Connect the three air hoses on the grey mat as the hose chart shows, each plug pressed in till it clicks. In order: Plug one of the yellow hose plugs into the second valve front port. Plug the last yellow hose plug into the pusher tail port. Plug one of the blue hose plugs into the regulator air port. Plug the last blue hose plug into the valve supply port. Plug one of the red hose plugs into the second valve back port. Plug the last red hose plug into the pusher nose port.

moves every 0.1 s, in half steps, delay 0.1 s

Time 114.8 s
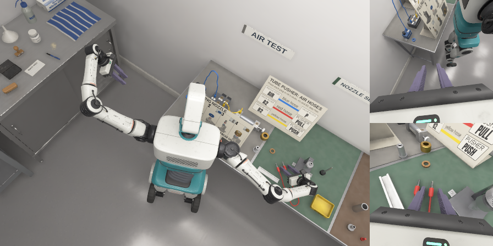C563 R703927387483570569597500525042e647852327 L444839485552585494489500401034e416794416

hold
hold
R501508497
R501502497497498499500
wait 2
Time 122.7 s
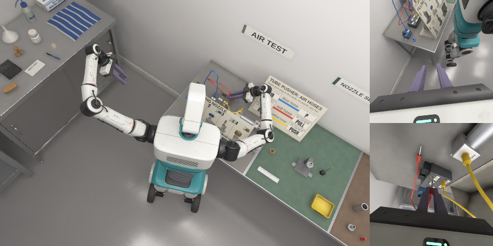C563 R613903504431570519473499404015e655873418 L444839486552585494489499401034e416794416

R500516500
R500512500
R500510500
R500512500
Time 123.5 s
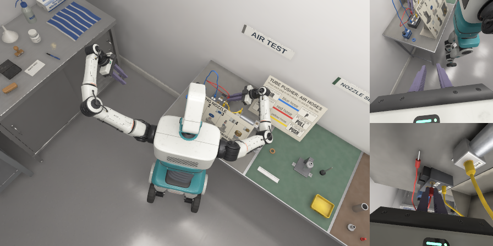C563 R613909504430568520473499404015e654876417 L444839485552585494489500401034e416794416

hold
hold
hold
R498510501501500502500
R498518501
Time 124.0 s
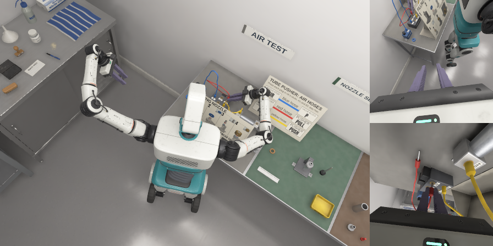C563 R613909504430568520473499404015e654876417 L444839485552585494489500401034e416794416

R498524501503500505500
R497530502502500508500
R497530502502500508500
R498536501499500503500
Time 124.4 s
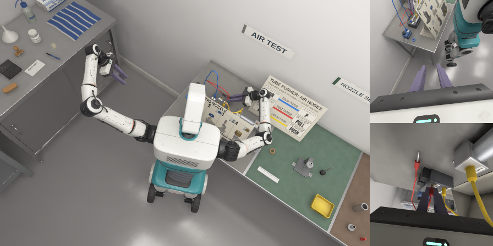C563 R613911504425563521473500404015e654878416 L444839485552585494489500401034e416794416

R498540501498500501500
R498544501
R500534500498502501500
R500526500499502503500
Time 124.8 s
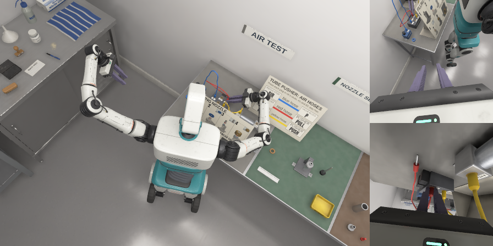C563 R613914504424561521473500404015e653879416 L444839485552585494489500401034e416794416

R500526500498500497500
R498526501496500489500
hold
hold
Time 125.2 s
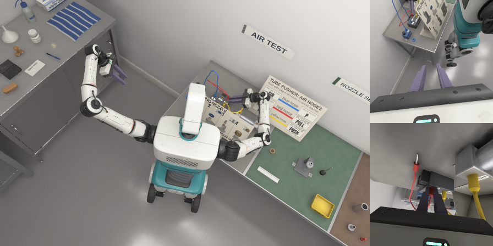C563 R612914504423561522473501404015e653879416 L444839485552585494489500401034e416794416

hold
hold
R500532500496502497500
R500536500497502499500
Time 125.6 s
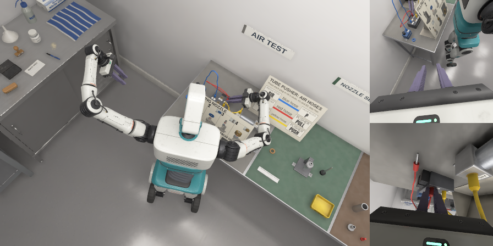C563 R612914504424561522473501404015e653880416 L444839485552585494489500401034e416794416

R500538500497500495500
R500534500495500491500
R503516501493500483500
R504498500491500475510
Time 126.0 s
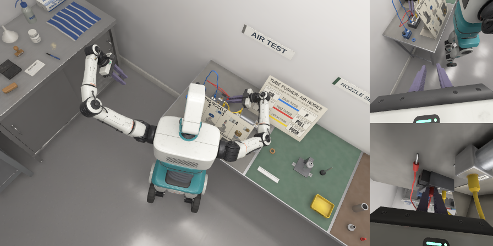C563 R612914504423560522473501404015e653880416 L444839485552585494489500401034e416794416

R504494500494502481505
hold
hold
hold
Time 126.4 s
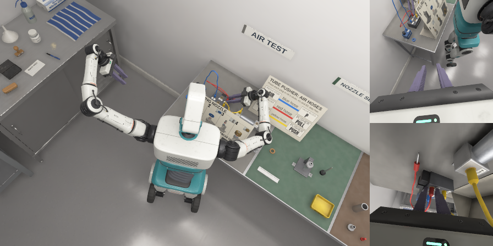C563 R613913504430569520473500404025e654877416 L444839485552585494489500401034e416794416

R500500500499500498500
R502498499499500498514
R510488497
R520476496
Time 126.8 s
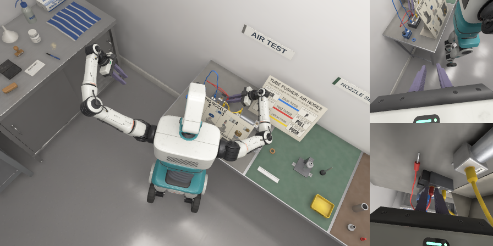C563 R613913504431569519473500404020e654876416 L444839486551585494489499401034e416794416

R528460493
R530450492
R530444492
R526444493
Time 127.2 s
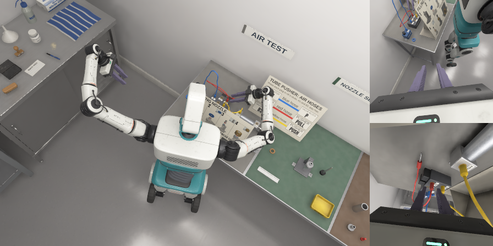C563 R619905503431569520472500404034e656873416 L444839486552585494489499401034e416794416

R519454494
R514468497
R506484499
R502496499
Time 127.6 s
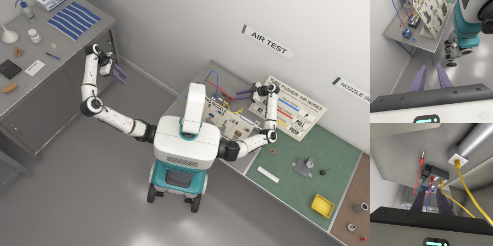C563 R623895501431569520473500404034e658868417 L444839485552585494489500401034e416794416

R500500500
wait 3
R497500504501500497500
R493500508498500492500
R491500512498502488500e501482511
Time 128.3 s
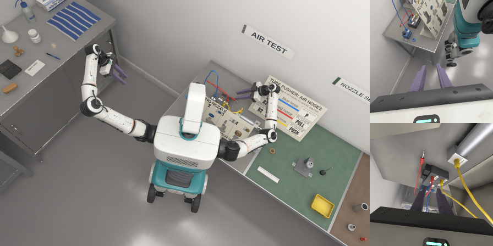C563 R623894502431570520473500404034e658868417 L444839486552585494489499401034e416794416

R492502514498504485500e507472505
R493502516499504482500e507468505
R494502517500506479500e505468509
R494504517498508476500e505460509
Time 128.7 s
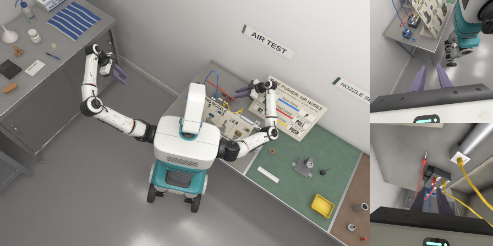C563 R621895505440578520471501404034e658863419 L444839485552585494489500401034e416794416

R497504515500508475500e506458506
R502506515502510474500e506456503
R507508512502512474500e506456499
R512510509503512476500e506452499
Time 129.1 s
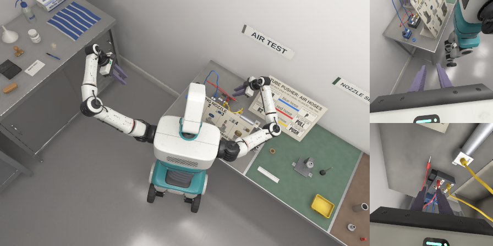C563 R621896508457588522465507406034e660854420 L444839486551585494489499401034e416794416

R515512506503512476500e508450493
R520512503503512477500e507454492 Le501502502
R525512500504512479500e504458491
R527514494504512482500e505460488
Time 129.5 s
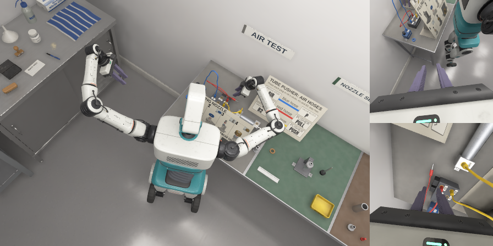C563 R624898510476593527459516410034e661843419 L444839486552585494489499401034e416794416

R527512492503512485500e504460486
R527512492504510486500e504466486
R526512490503510489500e504474486
R524510489502508492500e504478486
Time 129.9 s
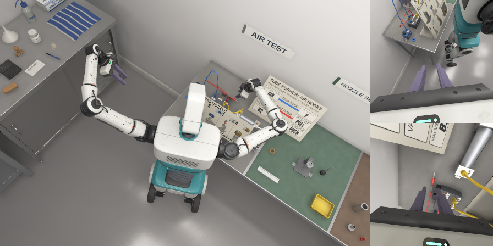C563 R630901508491595531454524415034e662835416 L444839485552585494489499401034e416794416

R519510489502508495500e501480490
R516508491502506495500e501484493
R510504494e500490496
R505502497499502498500
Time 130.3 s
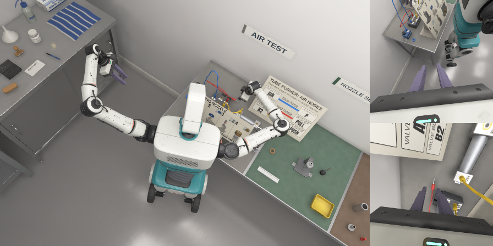C563 R635903506498594533450528418034e662830413 L444839486552585494489500401034e416794416

R502500499
hold
hold
R495508507494500497491
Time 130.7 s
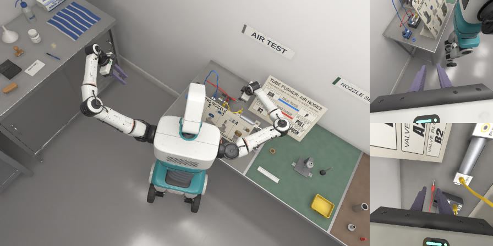C563 R635903506499594533449528418034e662830414 L444839486552585494489500401034e416794416

R490518515485500494500
R487530521477500492500
R486538524474500490500
R487544521473502488500
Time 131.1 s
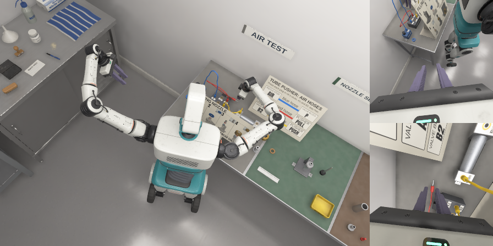C563 R633908509503598520450519415025e657829423 L444839486551586494489500401034e416794416

R489546517472502486500
R493546513472500486500
R493544508475500489500
R496538505483500491500
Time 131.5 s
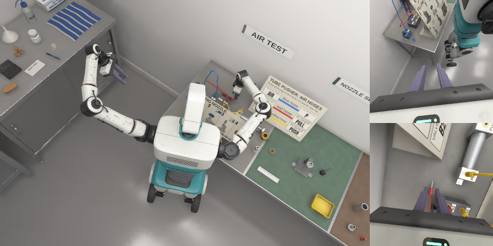C563 R631918513512599498451504413025e642833441 L444839486551586494489500401034e416794416

R499530503491500496500
R503526501496500497500
R500526500
R500522500
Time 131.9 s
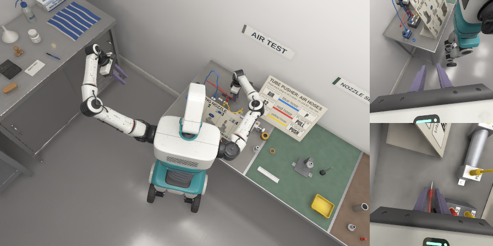C563 R631925513515598491451500413025e635839447 L444839486551586494489500401034e416794416

R501518502
R505510509500498500500
R508504514500496500500
R509500516498496497500
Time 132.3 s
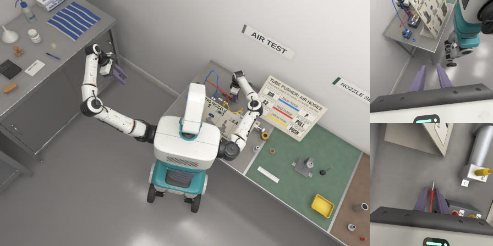C563 R632928514515598492452500412025e633842449 L444839486552585494489499401034e416794416

R506500515496496493500
R500498512496496489500
R492498507494496485500
R489498501493496483500
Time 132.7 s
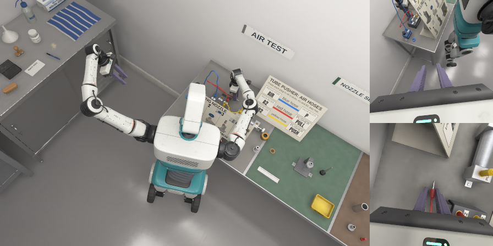C563 R631928517523597488455500411025e625844453 L444839486551586494489499401034e416794416

R491498500493498483500
hold
R498500501498500497500
hold
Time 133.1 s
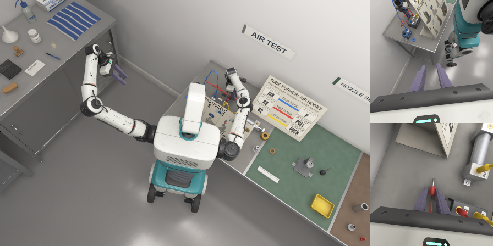C563 R630928517530594485455500410025e620845455 L444839486551586494489499401034e416794416

hold
hold
hold
R498498497500498500500
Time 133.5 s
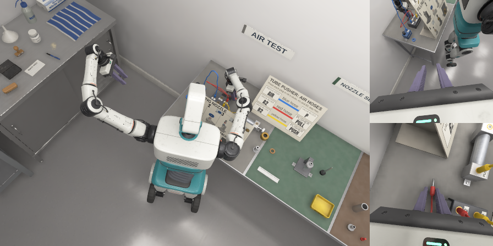C563 R630928517531594485456500410025e619845455 L444839486552585494489499401034e416794416

R497496495500496500475
R498496497
hold
hold
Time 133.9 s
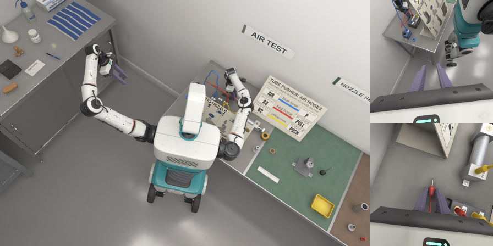C563 R630927516531594486457500410016e621844455 L444839486552585494489500401034e416794416

hold
hold
hold
hold
R500470500
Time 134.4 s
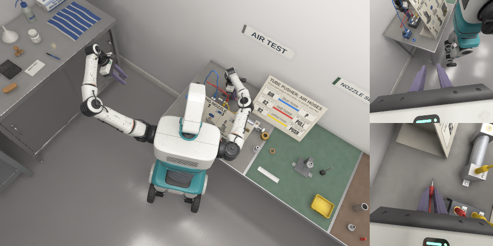C563 R630927516531594486457500410014e621844455 L444839486552585494489499401034e416794416

R500438500501500502500
R503410498504500507500
R508402493506500515500
R516410480513502532500e585438443
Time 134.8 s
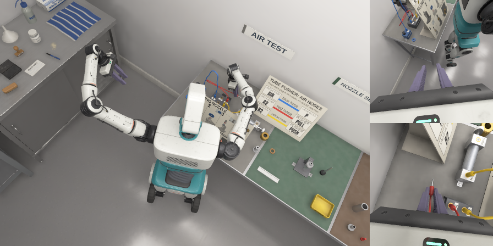C563 R631910516526596489457501409014e628833451 L444839486552585494489499401034e416794416

R523426460519504547500
R531440440525506553500
R534452426526506554500
R538462417525508553500
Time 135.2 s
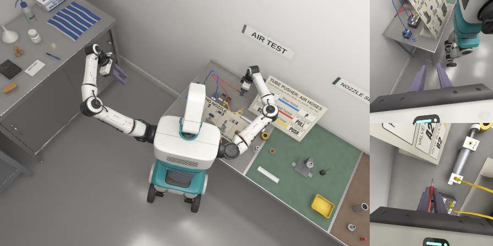C563 R636897506495600504455502411014e648826433 L444839486552585494489499401034e416794416

R542474410524508551500
R546484406525508550500
R548492405525508550500
R549502407525508550500
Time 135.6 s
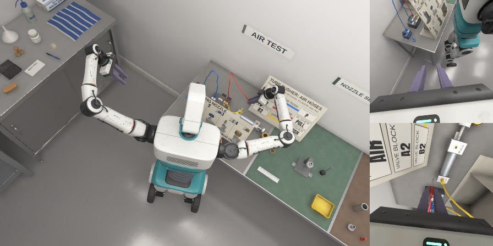C563 R645891486460588525449501414014e668835399 L444839486552585494489499401034e416794416

R550508408528506551500
R549516416530506550500
R546522426528506546500
R541524445520506532500
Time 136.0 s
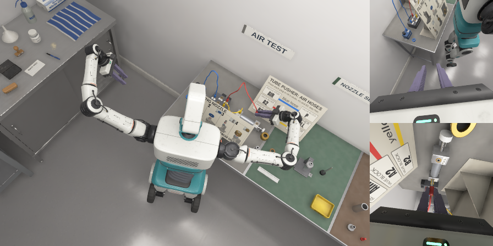C563 R657895465432556547444500417014e669845367 L444839485552585494489500401034e416794416

R532520464511504517500
R517512481
hold
hold
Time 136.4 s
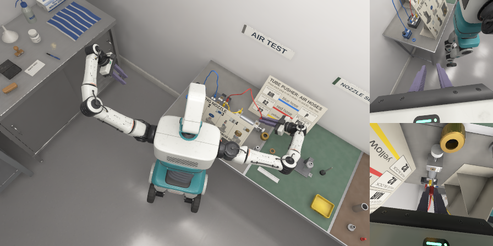C563 R661897460429548551442500419014e668846365 L444839486552585494489500401034e416794416

hold
R502510503
R503520505503500501500
R503526505
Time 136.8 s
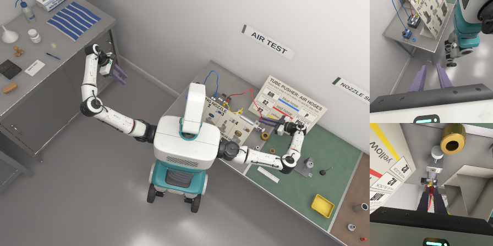C563 R661899460429548551442500418014e669846367 L444839486552585494489500401034e416794416

R503524505
R502522503
R501520502
R500516500
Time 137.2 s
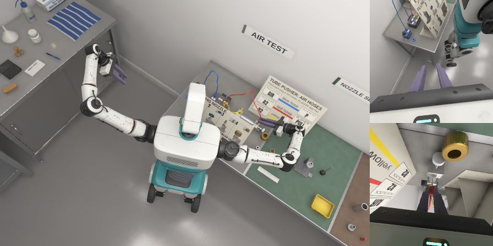C563 R662904461429548551442501418014e669846369 L444839486552585494489499401034e416794416

R500514500
R500512500
R500512500501500502500
R501514502502502503500
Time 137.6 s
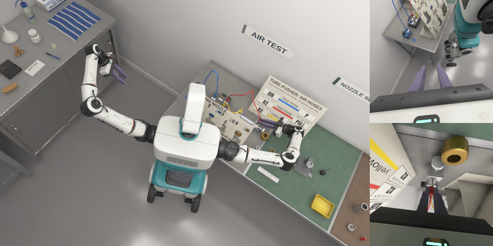C563 R662907461429548551442501419014e669846370 L444839485552585494489500401034e416794416

R501512502
R501508502501500502500
hold
hold
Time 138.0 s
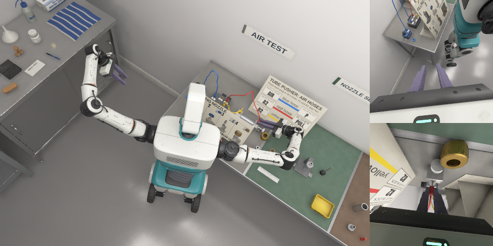C563 R662909461428546552442500419014e669846372 L444839485552585494489500401034e416794416

R499510503
R497518502501500502500
R497524502502500503500
R497520502506500506500
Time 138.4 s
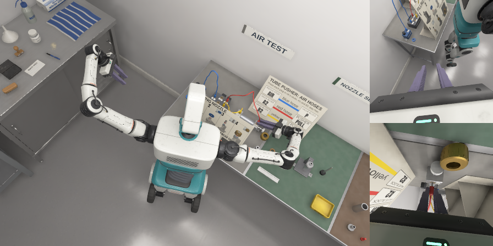C563 R662910461427544552442500419015e670846373 L444839485552585494489500401034e416794416

R498524501506500506500
R499530503502500503500
R499534503498500501500
R498534501
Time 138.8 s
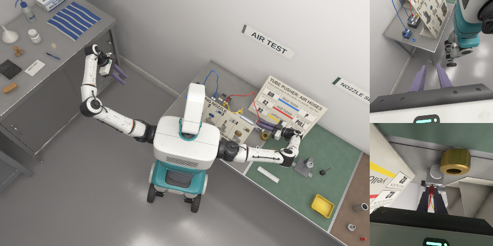C563 R662912461425538554442501419015e670848376 L444839485552585494489500401034e416794416

R500524500500500500500
R501522502501500502500
R499522503496500497500
R499522503492500490500
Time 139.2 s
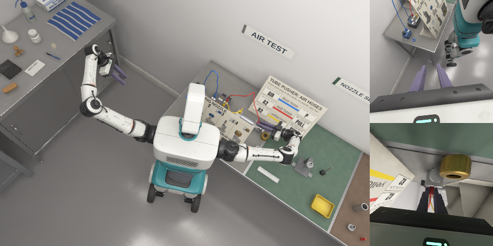C563 R662913461424535555442501418015e670849379 L444839485552585494489500401034e416794416

R498522501491500489500
hold
hold
hold
R501526502496500497500
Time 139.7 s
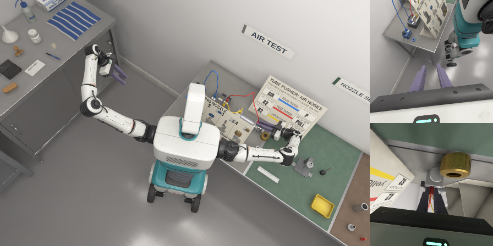C563 R661913461425538554442501419015e670848378 L444839485552585494489500401034e416794416

R501532502497500499500
hold
R500530500492502490500
R500516500487502484500
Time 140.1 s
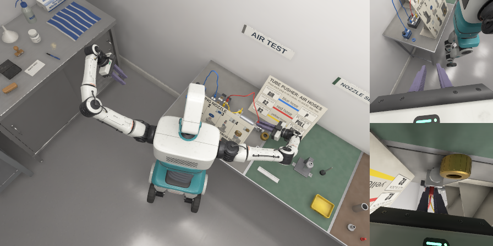C563 R661913461424535554442501418015e670849380 L444839485552585494489500401034e416794416

R502502499484500479510
R502498499489500483505
hold
hold
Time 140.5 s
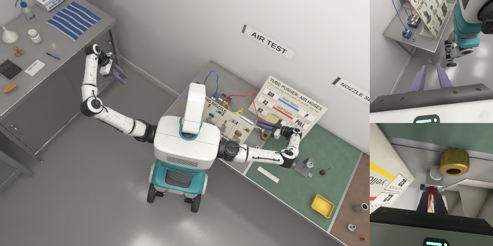C563 R661913461428546551442500419023e670847374 L444839486552585494489499401034e416794416

hold
hold
R503498498500500500515
R517486489
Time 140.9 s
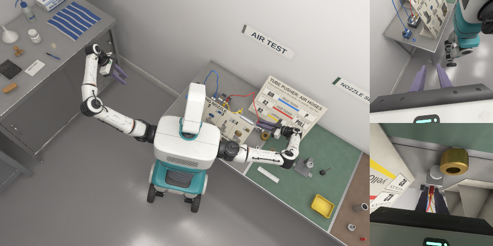C563 R662913461428547551442500419020e670847373 L444839486551585494489499401034e416794416

R533470477
R546450468
R550434466
R543422470
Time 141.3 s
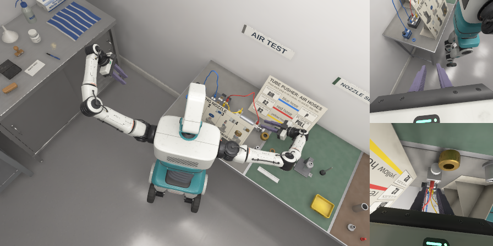C563 R670904456429547552442501419035e669846370 L444839486552585494489499401034e416794416

R533416477
R520428487
R510448492
R502472499
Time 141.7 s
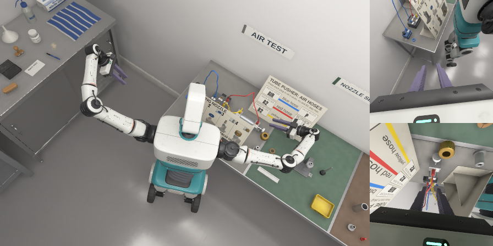C563 R676888451429547552442501419035e669845367 L444839485552585494489500401034e416794416

R500492500
hold
hold
hold
